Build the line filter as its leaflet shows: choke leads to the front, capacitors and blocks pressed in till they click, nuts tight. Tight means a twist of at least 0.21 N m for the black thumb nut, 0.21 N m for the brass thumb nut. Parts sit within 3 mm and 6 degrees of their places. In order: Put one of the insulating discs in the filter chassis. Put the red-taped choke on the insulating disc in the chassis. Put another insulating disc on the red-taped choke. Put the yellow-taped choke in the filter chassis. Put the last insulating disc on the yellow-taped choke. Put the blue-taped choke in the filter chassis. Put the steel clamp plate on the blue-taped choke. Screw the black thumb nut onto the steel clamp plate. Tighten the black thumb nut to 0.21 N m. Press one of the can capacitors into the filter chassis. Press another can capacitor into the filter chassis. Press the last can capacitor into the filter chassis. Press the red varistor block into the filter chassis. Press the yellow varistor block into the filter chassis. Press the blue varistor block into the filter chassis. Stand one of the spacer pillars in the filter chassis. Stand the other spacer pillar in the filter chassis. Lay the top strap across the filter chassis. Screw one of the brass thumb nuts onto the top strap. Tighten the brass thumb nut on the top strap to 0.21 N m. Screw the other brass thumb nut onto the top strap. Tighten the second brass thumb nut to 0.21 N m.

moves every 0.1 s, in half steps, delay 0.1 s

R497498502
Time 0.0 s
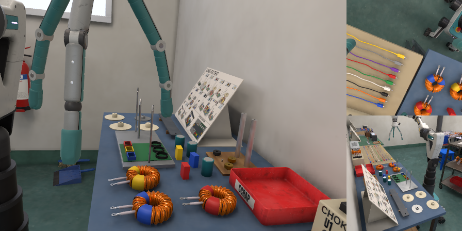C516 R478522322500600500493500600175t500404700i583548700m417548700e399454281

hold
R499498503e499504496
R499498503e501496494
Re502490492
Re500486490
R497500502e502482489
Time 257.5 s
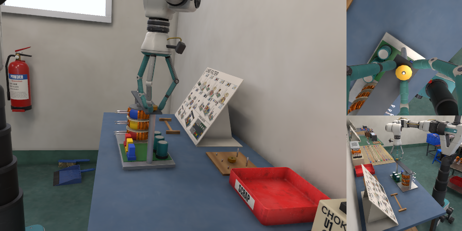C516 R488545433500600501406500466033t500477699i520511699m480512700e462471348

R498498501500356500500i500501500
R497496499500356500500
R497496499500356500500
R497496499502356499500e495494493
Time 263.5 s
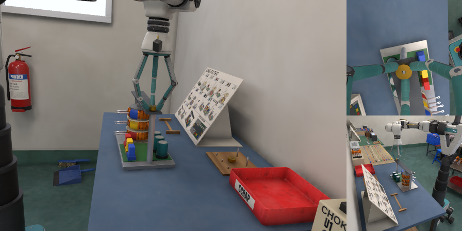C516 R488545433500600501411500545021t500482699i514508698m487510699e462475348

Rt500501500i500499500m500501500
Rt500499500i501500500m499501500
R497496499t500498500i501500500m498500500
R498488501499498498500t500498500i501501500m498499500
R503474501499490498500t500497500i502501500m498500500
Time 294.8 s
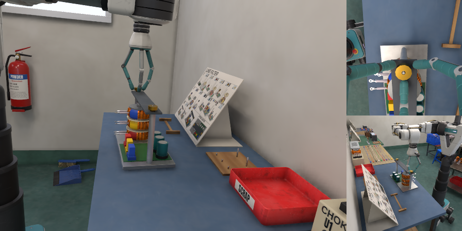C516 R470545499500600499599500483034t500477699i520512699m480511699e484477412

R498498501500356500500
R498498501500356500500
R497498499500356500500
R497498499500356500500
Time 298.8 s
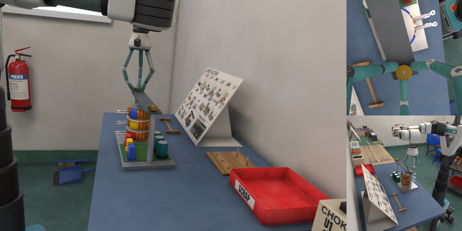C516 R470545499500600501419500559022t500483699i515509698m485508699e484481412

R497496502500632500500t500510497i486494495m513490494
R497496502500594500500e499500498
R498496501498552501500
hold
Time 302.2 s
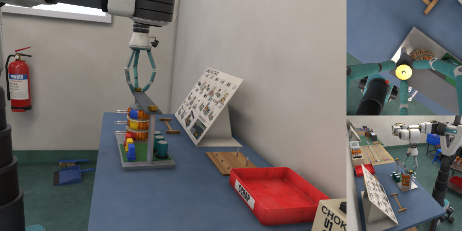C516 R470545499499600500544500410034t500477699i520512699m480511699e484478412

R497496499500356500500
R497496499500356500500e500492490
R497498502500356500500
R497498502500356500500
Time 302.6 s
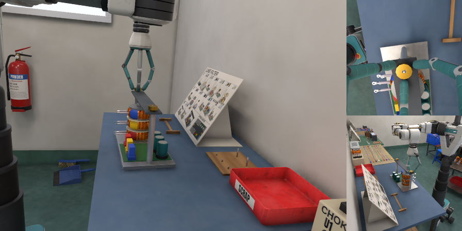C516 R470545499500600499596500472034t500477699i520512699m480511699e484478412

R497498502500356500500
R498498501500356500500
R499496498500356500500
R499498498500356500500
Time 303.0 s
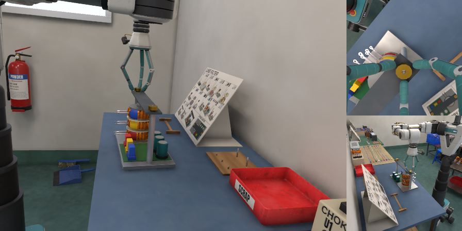C516 R470545499500600500586500552034t500477699i520512699m480511699e484477412

R497498499500356500500
R496498501500364500500
R496498501500402500500
hold
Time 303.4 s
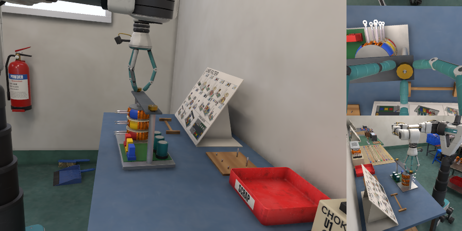C516 R470545499500600500523500597034t500477699i520512699m480511699e484477411

hold
R498498501
hold
hold
R496498501499546498500t500504500i496498500m505497500
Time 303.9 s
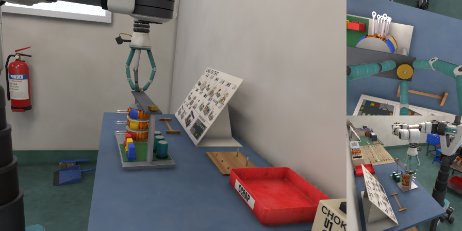C516 R470545499500600500508500600034t500477699i520512699m480511699e484477411

R496498501499592498500t500510500i491495500m510495500
R497498502500628500500t500510501i490494501m510494500e501498497
R498498501500640500500t500499500i499499499m501499499
R499500503500644500500t500505497i490496495m509494495
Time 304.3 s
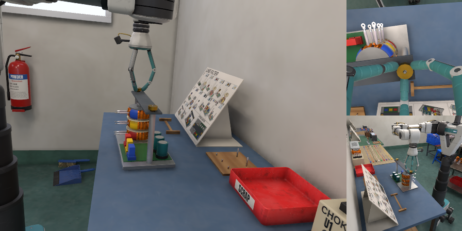C516 R470545499501600499546500589023t500482700i517509700m485509700e484477412

R499500503500646500500t500513494i482492492m517490492
R498498504500646500500t500517493i478490491m519489491
R497496502500646500500t500516494i479491492m519491492
R497496502500646500500
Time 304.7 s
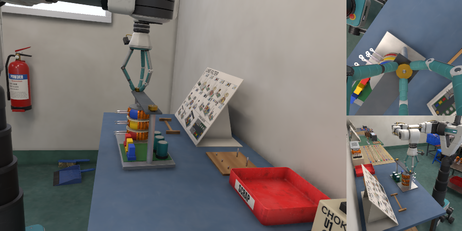C516 R470545499500600499597501526021t500482698i516508699m486507698e484477412

R499496503502646499500i480490492
R498496501501646497500
R498496501501646497500e500500493
R498496501500646500500
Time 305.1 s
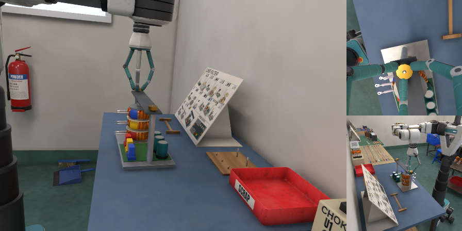C516 R470545499499600500584500446021t500483698i515508698m486507698e484478412

R500496500500646500500
R500496500500646500500
R500496500500642500500
R500496500499622498500
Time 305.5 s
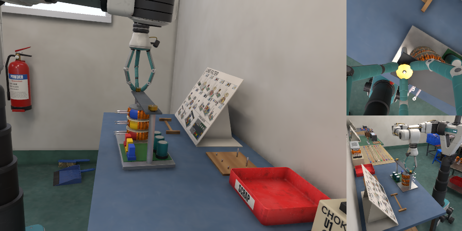C516 R470545499499600500516500401021t500483698i516508698m486507698e484479412

R502496499499600498500
R502496499499584498500e501498494
R501496497500578500500m518486492
R499496498500574500500t500513496i478495493m517484492
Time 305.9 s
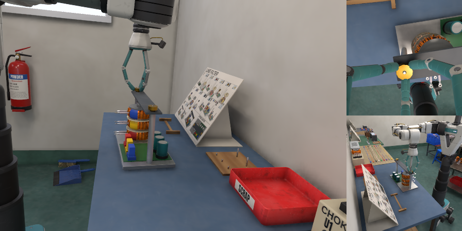C516 R470545499499600500460500408021t500483698i516506698m487510699e484479412

R499498498500574500500i477497493m516482492
R497498499499574498500
R497498499499574498500i476499493m516480492
R497498499499574498500
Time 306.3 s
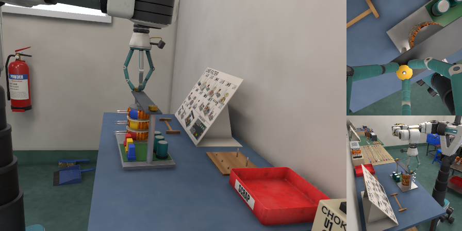C516 R470545499499600501426500433020t500484697i516504698m488511699e484479412

R498498501500570500500i476501492m515479491
R497498502500558500500
R497498502500542500500i475503492m514477491
R497498502500532500500
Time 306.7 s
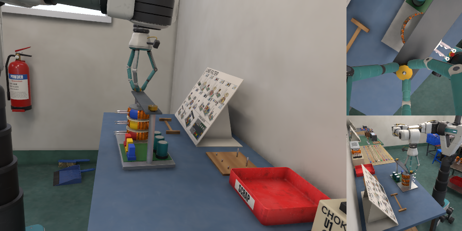C516 R470545499500600501404500472020t500484697i516504698m488512699e484480412

R497498502500528500500i474505492m513475491
R497498502500496500500
Ri474506492m512473491
hold
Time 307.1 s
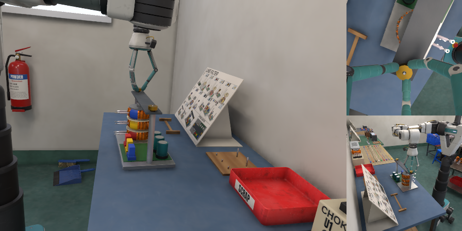C516 R470545499500600501401500485020t500484697i516504698m487512699e484480412

R497498502
hold
Rt500509497i483501495m511483494
R497496502t500503499i495501499m503495499
Rt500499500i500501500m499500500
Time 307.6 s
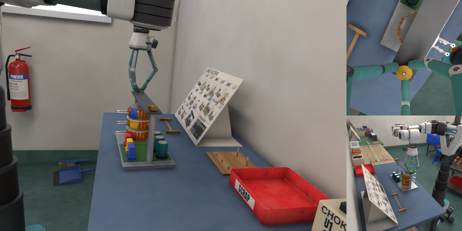C516 R470545499499600501402500479021t500484697i516504698m486511699e484480412

Rt500499500i501501500m498500500
R496492501t500498500i501502500m498500500
R494476499t500498500i501502500m498500500
R494456499t500494500i505505500m494502500
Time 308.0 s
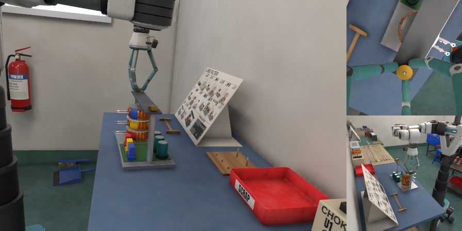C516 R470545499500600501402500479025t500481698i519505699m485512699e484480412

R496432498t500493501i505506500m493502500
R496418498i504506500
R496410501t500498501m497500500
R494410502t500499501i500502501
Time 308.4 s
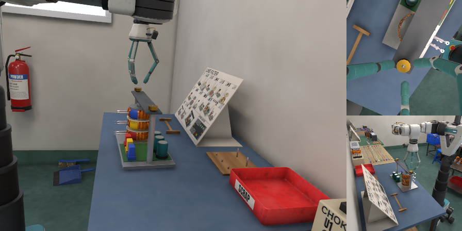C516 R470538499500600501402500479038t500475698i523511699m479514699e484476412

R497420502
R499434503
R499456503
R498478501
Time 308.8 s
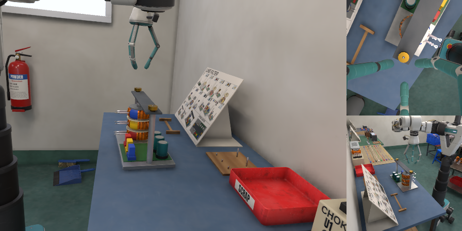C516 R470522499500600501402500479041t500473699i524513700m477514699e484469414

hold
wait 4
R496500501
hold
hold
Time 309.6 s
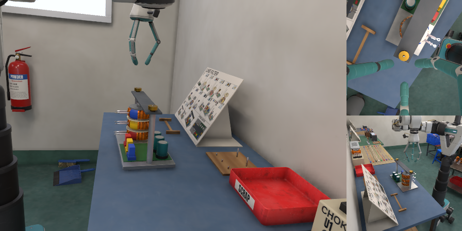C516 R470520499500600501402500479041t500473699i524513700m477514699e484468414

hold
hold
hold
hold
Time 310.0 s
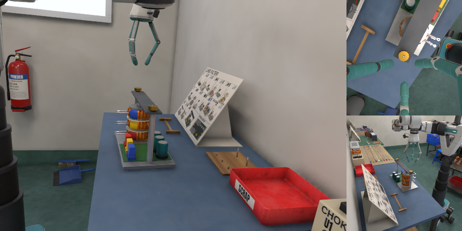C516 R470520499500600501402500479041t500473699i524513700m477514699e484468414

hold
hold
hold
hold
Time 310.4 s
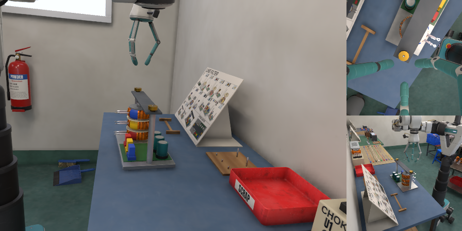C516 R470520499500600501402500479041t500473699i524513700m477514699e484468414

done
